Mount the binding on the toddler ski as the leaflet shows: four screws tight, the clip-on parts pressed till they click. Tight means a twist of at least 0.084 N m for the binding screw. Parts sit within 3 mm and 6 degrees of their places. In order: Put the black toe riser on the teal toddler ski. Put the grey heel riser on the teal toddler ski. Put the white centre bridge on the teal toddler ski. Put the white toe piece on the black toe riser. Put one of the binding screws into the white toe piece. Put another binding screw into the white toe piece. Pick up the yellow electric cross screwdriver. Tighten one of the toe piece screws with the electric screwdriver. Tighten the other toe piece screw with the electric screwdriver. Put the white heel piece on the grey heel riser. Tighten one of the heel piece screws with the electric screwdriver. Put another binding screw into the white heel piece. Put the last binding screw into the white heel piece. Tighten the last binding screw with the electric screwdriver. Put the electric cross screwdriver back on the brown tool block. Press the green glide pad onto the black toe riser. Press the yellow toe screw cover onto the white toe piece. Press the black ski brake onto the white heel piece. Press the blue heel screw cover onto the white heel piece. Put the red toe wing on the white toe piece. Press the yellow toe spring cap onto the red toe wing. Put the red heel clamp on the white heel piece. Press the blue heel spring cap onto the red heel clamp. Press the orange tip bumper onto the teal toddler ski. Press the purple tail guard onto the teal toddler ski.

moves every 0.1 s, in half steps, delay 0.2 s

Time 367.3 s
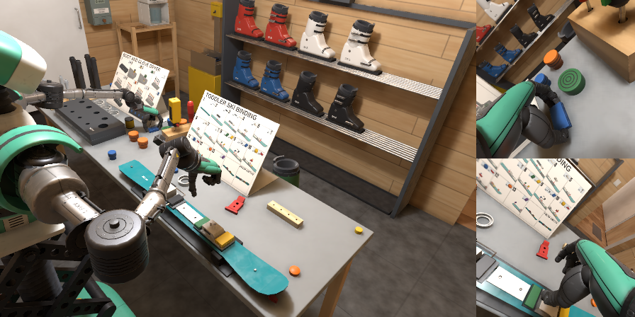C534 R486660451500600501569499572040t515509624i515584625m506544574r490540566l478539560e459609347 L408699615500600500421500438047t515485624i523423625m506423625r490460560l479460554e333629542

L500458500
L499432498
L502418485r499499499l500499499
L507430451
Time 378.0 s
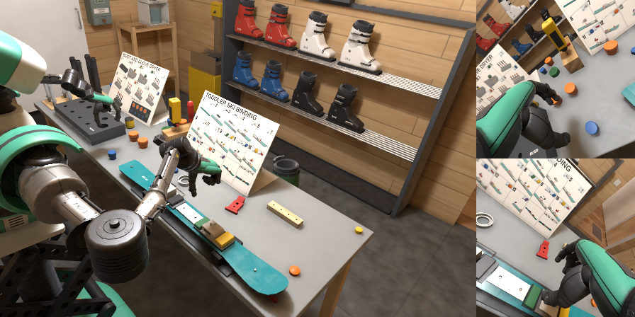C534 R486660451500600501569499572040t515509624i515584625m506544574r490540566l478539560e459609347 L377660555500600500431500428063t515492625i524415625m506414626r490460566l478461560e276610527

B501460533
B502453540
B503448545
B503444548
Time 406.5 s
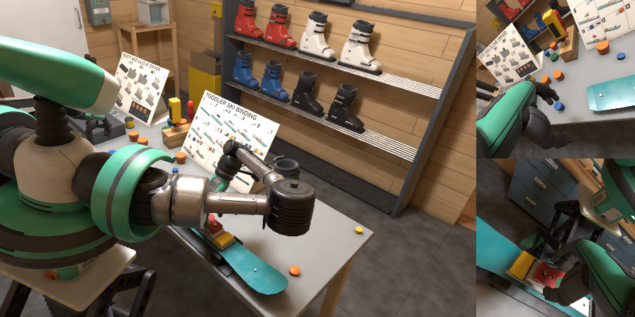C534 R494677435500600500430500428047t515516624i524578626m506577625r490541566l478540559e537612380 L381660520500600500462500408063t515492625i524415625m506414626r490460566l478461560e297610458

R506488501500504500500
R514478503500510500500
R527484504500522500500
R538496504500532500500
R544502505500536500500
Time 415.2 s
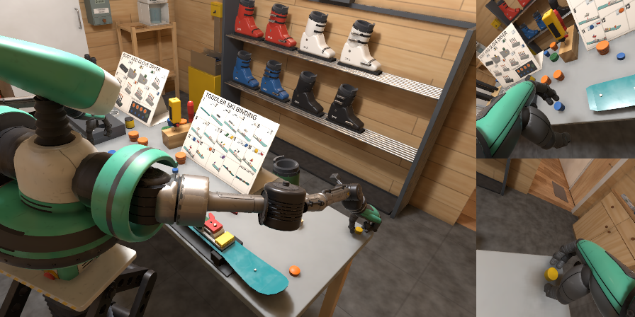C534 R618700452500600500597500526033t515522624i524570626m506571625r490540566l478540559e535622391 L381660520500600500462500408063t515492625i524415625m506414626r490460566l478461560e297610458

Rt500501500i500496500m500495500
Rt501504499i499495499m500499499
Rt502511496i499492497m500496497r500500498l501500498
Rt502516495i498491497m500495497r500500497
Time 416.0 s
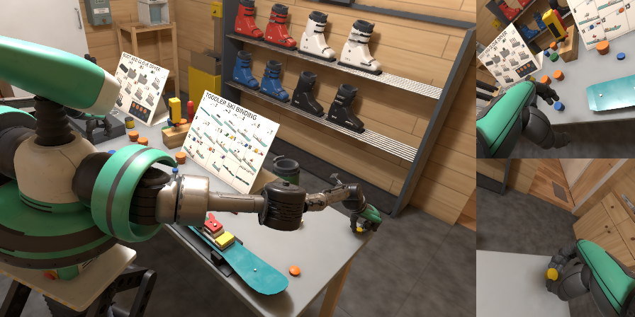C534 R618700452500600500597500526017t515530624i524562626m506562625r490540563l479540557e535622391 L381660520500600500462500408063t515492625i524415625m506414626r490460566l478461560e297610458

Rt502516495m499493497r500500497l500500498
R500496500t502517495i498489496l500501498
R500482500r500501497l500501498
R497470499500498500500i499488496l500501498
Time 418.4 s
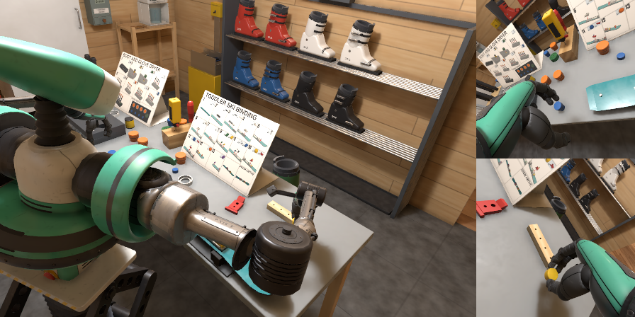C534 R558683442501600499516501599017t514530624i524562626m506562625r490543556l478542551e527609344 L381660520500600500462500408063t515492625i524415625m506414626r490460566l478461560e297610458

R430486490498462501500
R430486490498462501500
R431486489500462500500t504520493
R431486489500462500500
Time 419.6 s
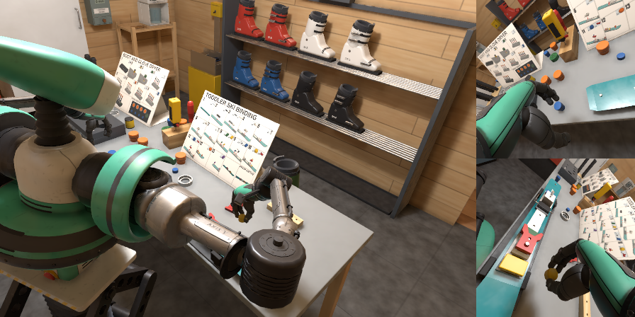C534 R514674435501600499437502578017t515530624i524562626m506562625r490543556l478542551e523608338 L381660520499600500462500408063t515492625i524415625m506414626r490460566l478461560e297610458

R434488490498464501500
R441490493498468501500
R458504494500478500500
R476514496500486500500
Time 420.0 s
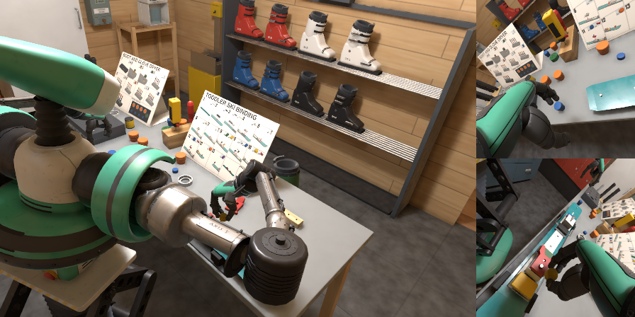C534 R500672433501600499418501558017t515530624i524562626m506562625r490543556l478542551e524609340 L381660520499600500462500408063t515492625i524415625m506414626r490460566l478461560e297610458

R492514498
R497506499
Rt502519494i497487496
hold
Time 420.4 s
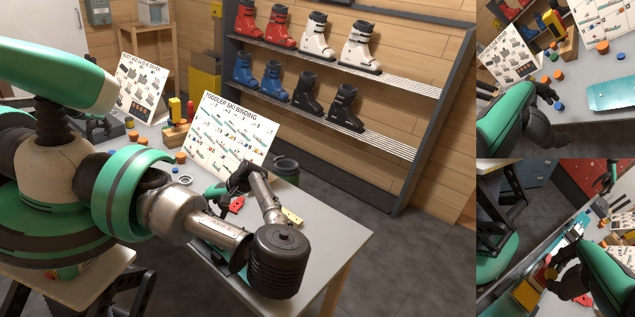C534 R496673432501600498414502550017t515530624i524562626m506562625r490543556l478542551e526609342 L381660520500600500462500408063t515492625i524415625m506414626r490460566l478461560e297610458

hold
R500504500
R500510500499500503500
R500512500
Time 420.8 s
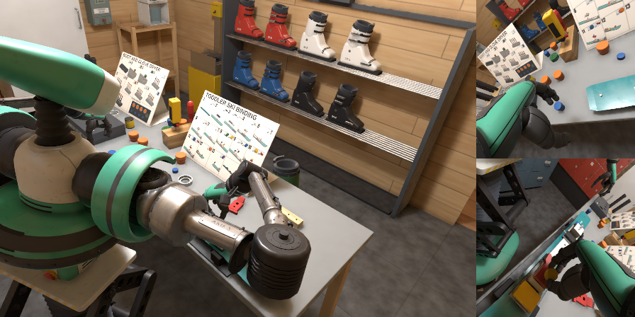C534 R496674432501600498414502551017t515530624i524562626m506562625r490543556l478542551e526609342 L381660520500600500462500408063t515492625i524415625m506414626r490460566l478461560e297610458

R500510500
R500510500
R500510500
R500508500
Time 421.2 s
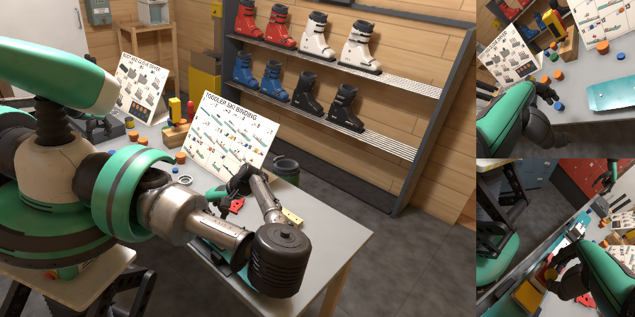C534 R495676432500600498414501551017t515530624i524562626m506562625r490543556l478542551e526609343 L381660520500600500462500408063t515492625i524415625m506414626r490460566l478461560e297610458

R500506500
R500506500
R500506500
R500506500
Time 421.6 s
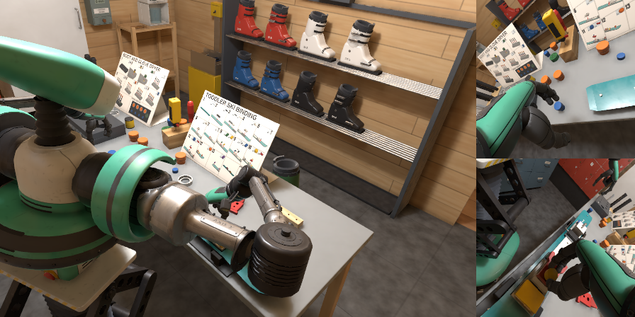C534 R496678432500600498414501550017t515530624i524562626m506562625r490543556l478542551e527609343 L381660520500600500462500408063t515492625i524415625m506414626r490460566l478461560e297610458

R500508500
R500510500
R500500500
Rt501520493
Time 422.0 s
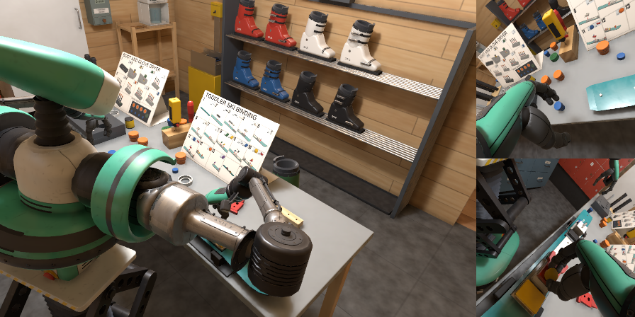C534 R495678432500600498414501550017t515530624i524562626m506561625r490543556l478542551e527609344 L381660520500600500462500408063t515492625i524415625m506414626r490460566l478461560e297610458

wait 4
R500498500
hold
hold
R500496500
hold
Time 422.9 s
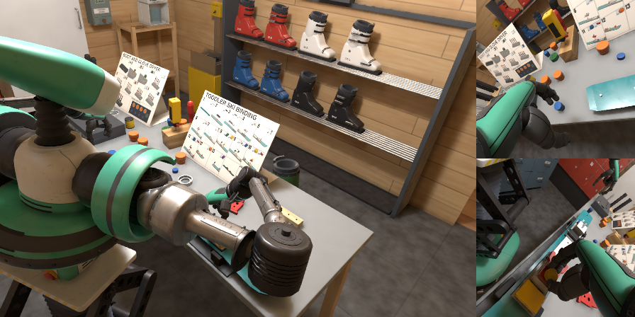C534 R495678432500600498414501551017t514530624i523562626m506561625r490543556l478542551e527609344 L381660520500600500462500408063t515492625i524415625m506414626r490460566l478461560e297610458

R500496500
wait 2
R500498500
Rt501515496i499490497m500494498
R500500500t500505499i500497499m500498499
Rt500499500i500501500m500501500
Rt500499500i499502500
Rt500499500i499502500m500502500
Rt500498500i499502500m500503500
Rt500495500i500507500m500506500r500499501l500499501
Rt500494500i500507499m500507500r500499502
Rt501497500r500498506l501498505
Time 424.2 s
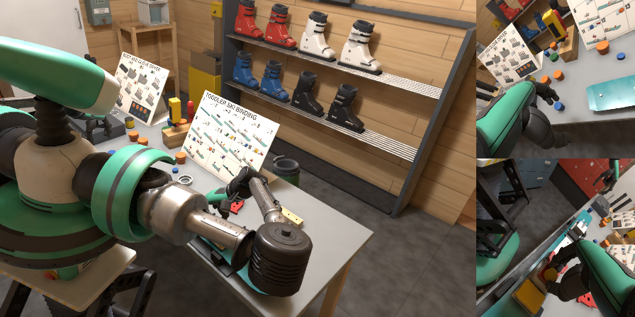C534 R496678432500600498414501551022t514527624i523565626m506564625r490543556l478542551e527609344 L381660520500600500462500408063t515492625i524415625m506414626r490460566l478461560e297610458

Ri500502500r500499504l501499503
R500496500r500499506l501499506
R500488500i500499500r500499505
R500480500r500498503l500499504
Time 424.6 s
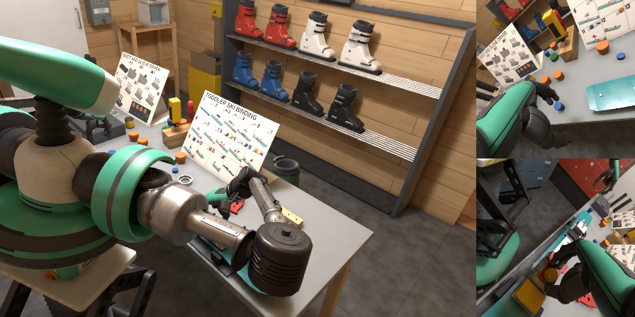C534 R496678432500600498414501551034t515522624i523572625m506571625r490541561l479540555e527609344 L381660520500600500462500408063t515492625i524415625m506414626r490460566l478461560e297610458

R500476500r500500502
R500478500r500500501
R500488500498500501500
hold
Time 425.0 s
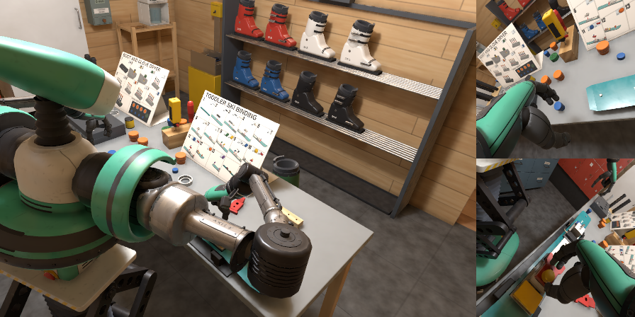C534 R496675432500600498414501551033t515523624i523571625m506571625r490540565l479539559e526609343 L381660520500600500462500408063t515492625i524415625m506414626r490460566l478461560e297610458

hold
R504490510i500501500
R509484522t500498500i500502500m500502500
R518498548502502499500
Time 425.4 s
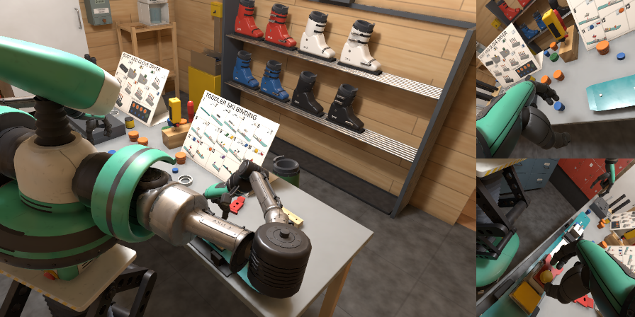C534 R496673432499600498414501551033t515523624i523571625m506571625r490540566l478539560e526609343 L381660520500600500462500408063t515492625i524415625m506414626r490460566l478461560e297610458

R526516571t500497500i500502500m500502500
R531526587503502501500i500502500m500502500
R535528592t500498500i500502500m500502500
R535530592502502499500t500497500i500503500m500503500
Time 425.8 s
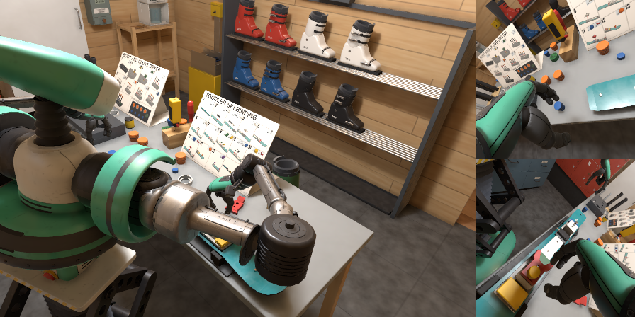C534 R499673442500600498414501551037t515521624i523573625m506573625r490540566l478539560e531610352 L381660520500600500462500408063t515492625i524415625m506414626r490460566l478461560e297610458

R535528592502504499500
R535530592t500497500i500503500m500503500
R533532590503502498500e505512587
R528544574503502498500t500497500i500502500m500502500e499512574
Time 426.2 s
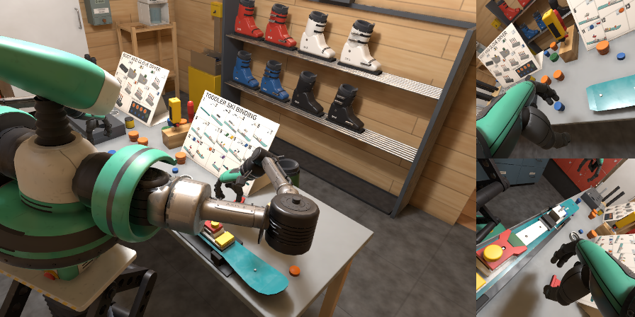C534 R506680461499600498415500553043t515518624i523576625m506576625r490540566l478539560e536613371 L381660520499600500462500408063t515492625i524415625m506414626r490460566l478461560e297610458

R523554554e496516557
R512552530
R505540511
R501520502
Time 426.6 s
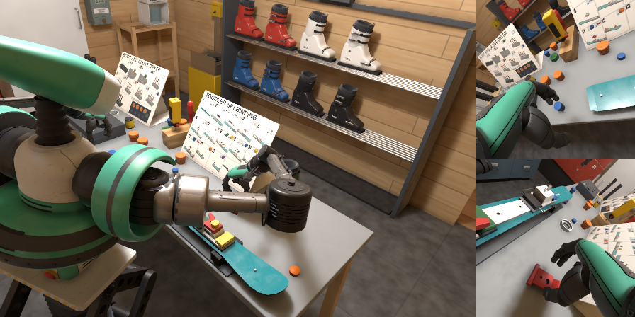C534 R512689476499600499416500554049t515515624i523578625m506578625r490540566l478539560e536617387 L381660521500600500462500408063t515492625i524415625m506414626r490460566l478461560e297610458

hold
R501500497
hold
hold
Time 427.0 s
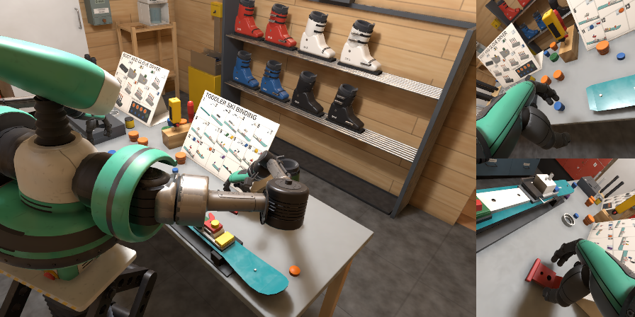C534 R513694478500600500416500554049t515514624i523578625m506579625r490540566l478539560e536619389 L381660520500600500462500408063t515492625i524415625m506414626r490460566l478461560e297610458

R498504501
R498508501
R499512503502502499500
R501512502
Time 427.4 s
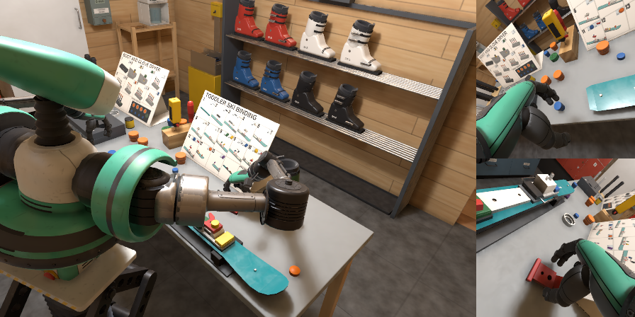C534 R513694478500600500416500554049t515514624i523578625m506579625r490540566l478539560e536619389 L381660520500600500462500408063t515492625i524415625m506414626r490460566l478461560e297610458

R500512500500500500500
R500510500
R500510500
R500510500
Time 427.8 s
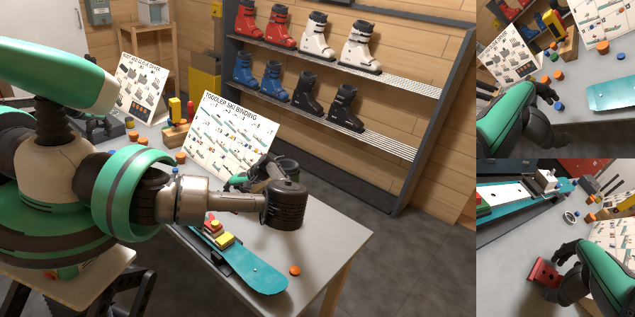C534 R513697478500600500416500554049t515514624i523578625m506579625r490540566l478539560e535620390 L381660520500600500462500408063t515492625i524415625m506414626r490460566l478461560e297610458

R499512498
R497510499
R500510500
R501506502
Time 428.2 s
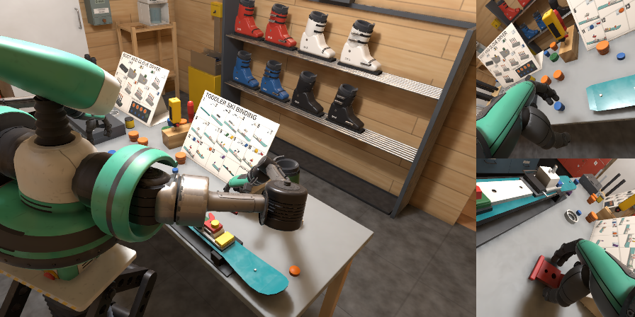C534 R513699478500600500416500554049t515514624i523578625m506579625r490540566l478539560e535621390 L381660520500600500462500408063t515492625i524415625m506414626r490460566l478461560e297610458

R500506500
R500504500
R500500500
hold
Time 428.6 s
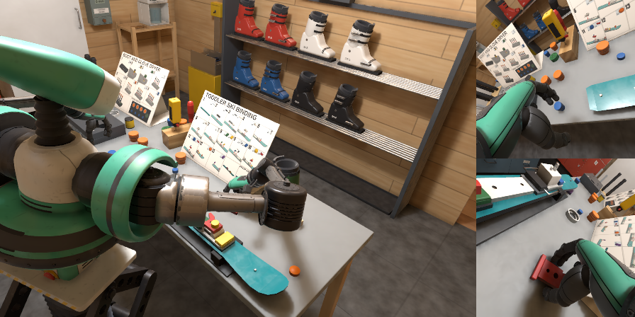C534 R512701478500600500416500554049t515514624i523578625m506579625r490540566l478539560e535621391 L381660520500600500462500408063t515492625i524415625m506414626r490460566l478461560e297610458

hold
Rt501501500
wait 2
R501498497
Rt500503500i500497500m500497500
R501498497t500509500i500492500m500492500
Rt500512500i500488500m500488500
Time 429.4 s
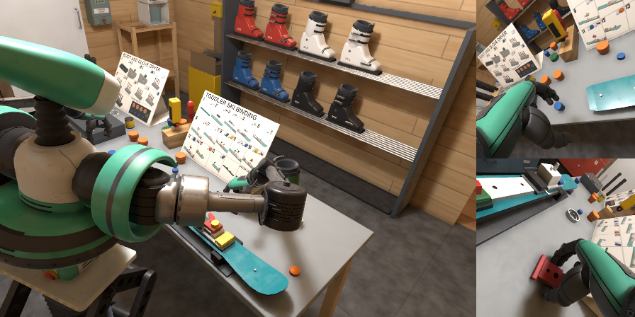C534 R512701478500600500416500554049t515515624i523578625m506579625r490540566l478539560e535621391 L381660520500600500462500408063t515492625i524415625m506414626r490460566l478461560e297610458

Rt500511500i500489500m500489500
Rt500503499i500499499m500499499
Rt501512497i499497498m500498498r500501498l501501498
Rt502520495i499494498m500494497r500500497
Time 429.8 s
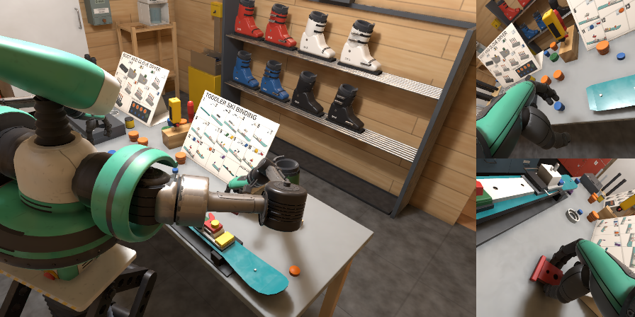C534 R512700478500600500416500554034t515521625i524570626m506570626r490540566l478539560e535621390 L381660520500600500462500408063t515492625i524415625m506414626r490460566l478461560e297610458

Ri499492498m500492497r500500497l501500497
Rt501519495i499489498m500489497r500500497l500500498
Ri499488497r500500497l500500498
Ri499488498r500500497l500500498
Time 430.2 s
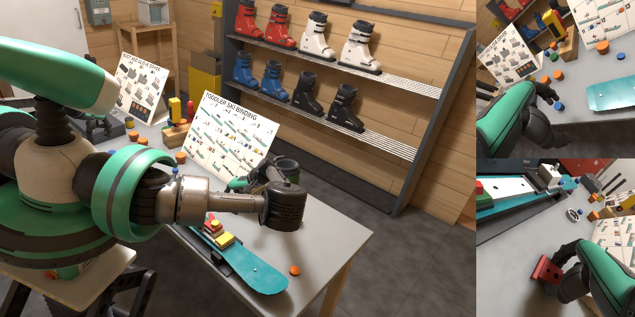C534 R513701478500600500416500554033t516523624i523571625m506571625r490540563l479539557e535621390 L381660520500600500462500408063t515492625i524415625m506414626r490460566l478461560e297610458

Ri499489498r500500497l501501498
hold
R500496500t501520495r500501497l500501498
R500482500
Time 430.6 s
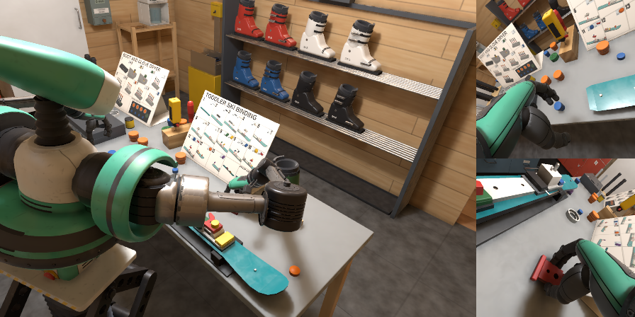C534 R513701478500600500416500554033t515523624i524570625m507571625r490540559l479540554e535621390 L381660520500600500462500408063t515492625i524415625m506414626r490460566l478461560e297610458

R500462500
R499434498t502520495r499501499l500501498
R497412499
R492396498500496500500
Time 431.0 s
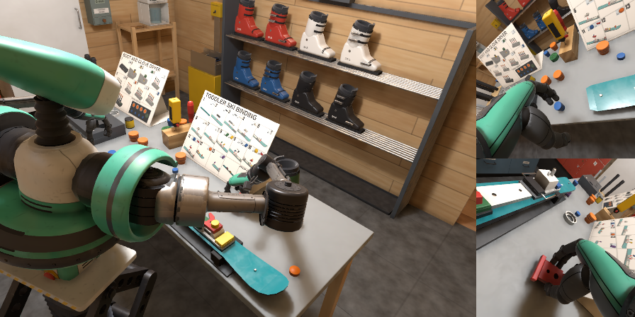C534 R512695478500600500416500554033t515523624i524570625m507571625r490541557l479541552e535620389 L381660520500600500462500408063t515492625i524415625m506414626r490460566l478461560e297610458

R482394497500488500500r500501499
R466418498500478500500e501476509
R448448500498468501500e498484527
R436476500498460501500e496496538
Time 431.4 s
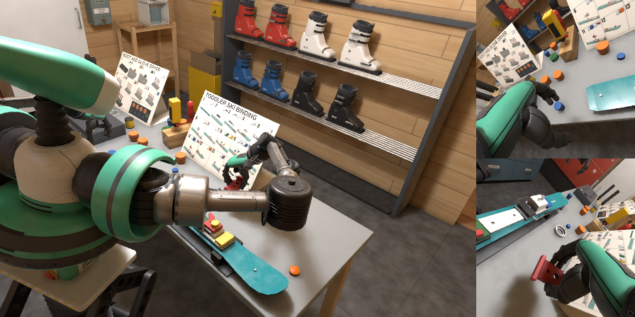C534 R510675478500600501413500550033t515523624i524570625m507570625r490542556l478542551e536615386 L381660520500600500462500408063t515492625i524415625m506414626r490460566l478461560e297610458

R434492501498460501500e494504542
R436500500498460501500e493502545
R436498500500460500500
R438498499500460500500
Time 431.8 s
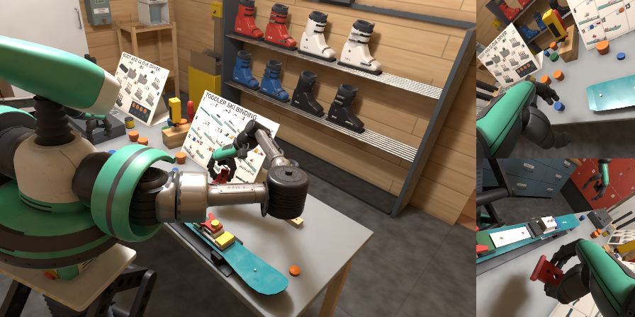C534 R497670478500600500403500524033t515523624i524570625m507570625r490542556l478542551e536613393 L381660521500600500462500408063t515492625i524415625m506414626r490460566l478461560e297610458

R436498500501462502500
R436500500499462503500
R436500500498460501500
R436498500500460500500
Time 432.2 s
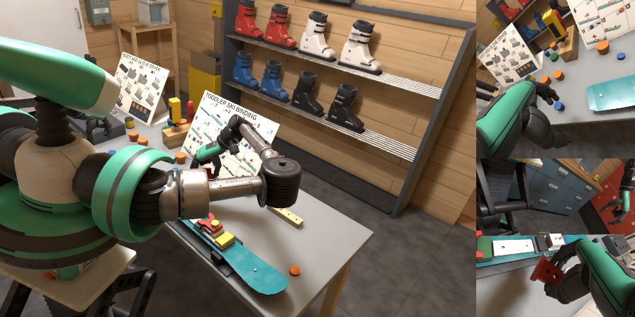C534 R484670478499600500400499496033t515523624i524570625m507570625r490542556l478542551e533614402 L381660520499600500462500408063t515492625i524415625m506414626r490460566l478461560e297610458

R436498500500462500500e475498554
R438498499500462500500e472496553
R438498499498462501500e467498556
R438500499498460501500
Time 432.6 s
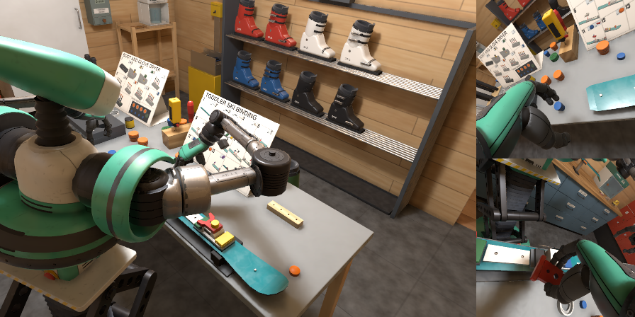C534 R471670478499600499405499468033t515523624i524570625m507570625r490542556l478542551e529615414 L381660521499600500462500408063t515492625i524415625m506414626r490460566l478461560e297610458

R436498500500460500500
R438498499500464500500
R442500499500466500500
R461512499500476500500
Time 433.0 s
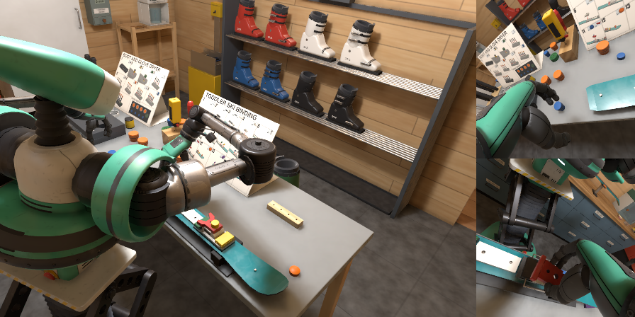C534 R458669478498600498419498442033t515523624i524570625m507570625r490542556l478542551e521615425 L381660520499600500462500408063t515492625i524415625m506414626r490460566l478461560e297610458

R478520500500486500500
R493516500
hold
hold
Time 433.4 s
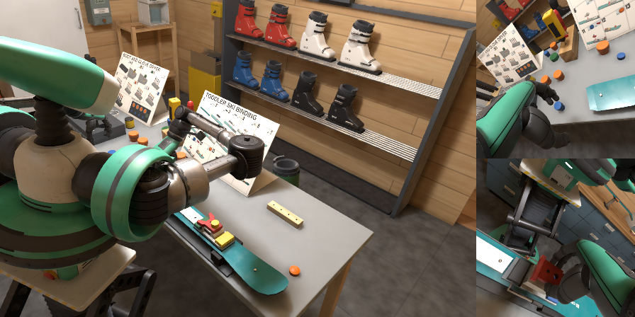C534 R450672478499600498429498430033t515523624i524570625m507570625r490542556l478542551e515617433 L381660520500600500462500408063t515492625i524415625m506414626r490460566l478461560e297610458

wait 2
R502504499503500501500
R503508498504502502500
R503510498
R502510499
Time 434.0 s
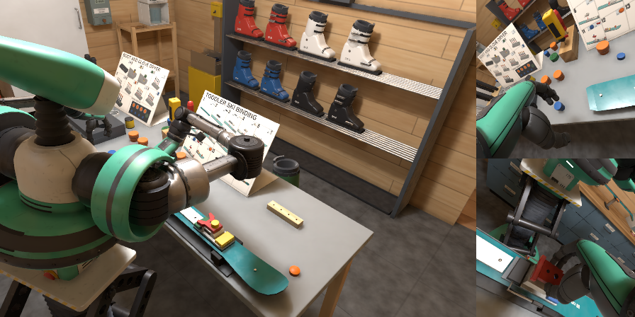C534 R450673478499600499429498430033t515523624i524570625m507570625r490542556l478542551e515617432 L381660520500600500462500408063t515492625i524415625m506414626r490460566l478461560e297610458

R500512500e500498500
R500512500
R500510500
R502510499
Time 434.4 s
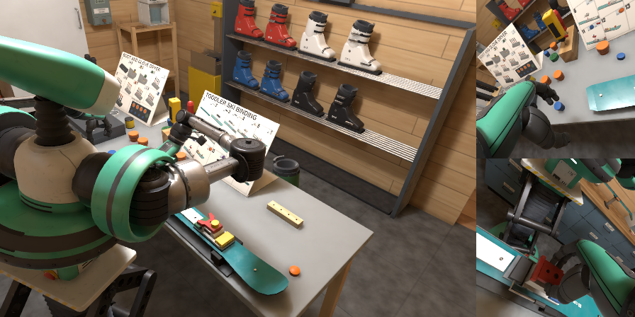C534 R451675478498600500428498431033t515523624i524570626m507570625r490542556l478542551e515618432 L381660520500600500462500408063t515492625i524415625m506414626r490460566l478461560e297610458

R502510499
R502508499
R500508500t504520495m499490497r500501500
R501506497
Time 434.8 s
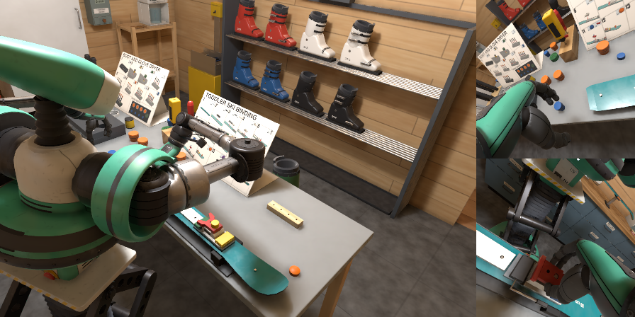C534 R451677478498600500428498431033t515523624i524570626m507570625r490542556l478542551e515619432 L381660520500600500462500408063t515492625i524415625m506414626r490460566l478461560e297610458

R501506497
R502504499
R502504499
hold
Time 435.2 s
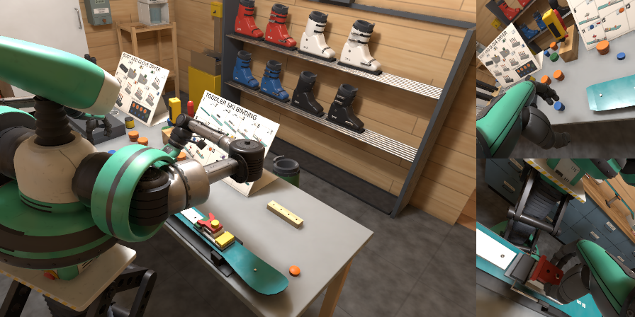C534 R451679478498600500428498431033t516522624i523570626m506570625r490543556l478542551e515620432 L381660521500600500462500408063t515492625i524415625m506414626r490460566l478461560e297610458

R502504499
hold
R500500500t501520495m500491497
R502500499
R502500499
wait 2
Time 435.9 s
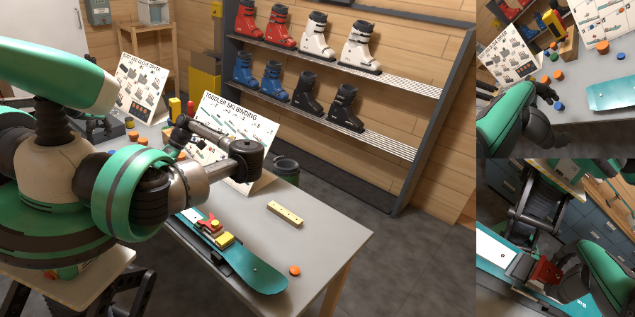C534 R451679478498600500428498431033t516523624i523570626m506570625r490543556l478542551e515620432 L381660520500600500462500408063t515492625i524415625m506414626r490460566l478461560e297610458

hold
Rt502517496i499491498m500492497
Rt501507499i500496499m500497499
Rt500499500i500501500m500501500
Rt500499500i500501500m500501500
Rt500498500i500502500m500502500
Rt500498500i500502500m500502500
Rt500496500i500505500m500504500
Rt500496500i500505500m500505500r500500503l500499501
Rr500498506l501498505
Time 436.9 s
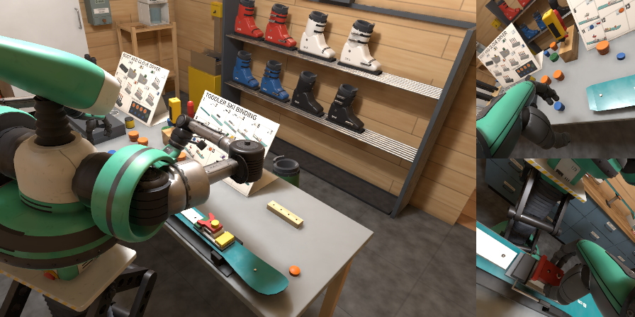C534 R451679478498600500428498431039t515519624i524573626m506573625r490543556l478542551e515620432 L381660520500600500462500408063t515492625i524415625m506414626r490460566l478461560e297610458

Rr500499504l500498504
R499498498r500498505l500500504
R499490498r500499504l500499504
R500480500r500498503l501499504
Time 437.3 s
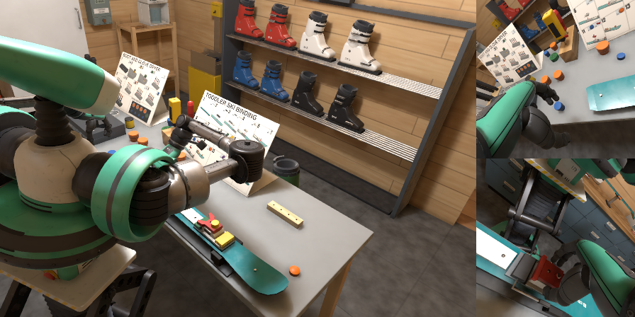C534 R451679478498600500428498431047t515516624i524578626m506578625r490542561l478540555e515620432 L381660520500600500462500408063t515492625i524415625m506414626r490460566l478461560e297610458

R500476500r500500502
R500478500r500500502
R500484500
hold
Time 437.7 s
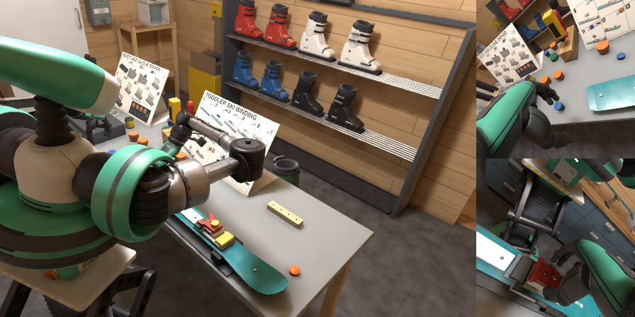C534 R451675478498600500428498431047t515516624i524578626m506578625r490540565l479539559e515619432 L381660520500600500462500408063t515492625i524415625m506414626r490460566l478461560e297610458

hold
hold
R502480499
R503460498500504500500
R514458496500518500500
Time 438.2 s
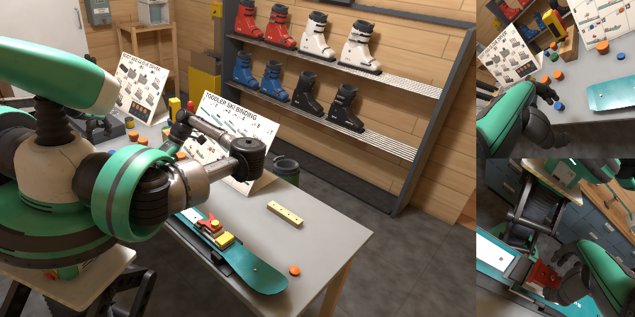C534 R451674478498600500428498431047t515516624i524578626m506578625r490540566l479539559e516618432 L381660520500600500462500408063t515492625i524415625m506414626r490460566l478461560e297610458

R526472493500530500500e532484465
R533484493500536500500e538486455
R535492492500538500500
R533496493500538500500
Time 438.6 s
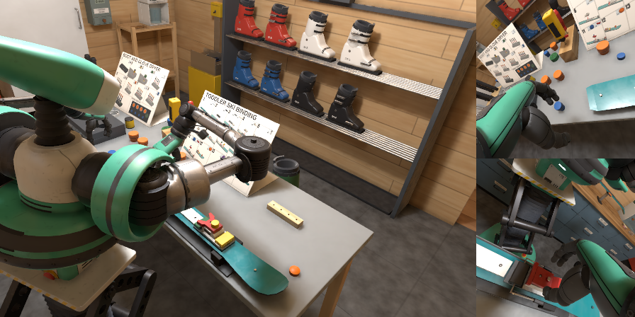C534 R453667477498600500420498439047t515516624i524578626m506578625r490540566l479539559e520615428 L381660521500600500461500408063t515492625i524415625m506414626r490460566l478461560e297610458

R533496493500538500500
R532496491498540501500
R534496490498540501500
R535496492500538500500
